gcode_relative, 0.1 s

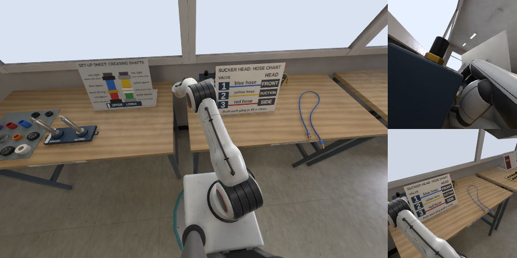R 760 -99 882, 17 -72 -67, -11 -69 72, 0, tips 23 53 154, 26 80 156, 9 64 89, -14 61 79, -31 59 72. Base. Camera 12 150 1518, 56 -5 -83, -10 -100 0

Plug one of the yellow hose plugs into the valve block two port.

G91 G1 X3.7 Y0.0 Z1.1 A0.3 B-0.7 C0.6 S0.0
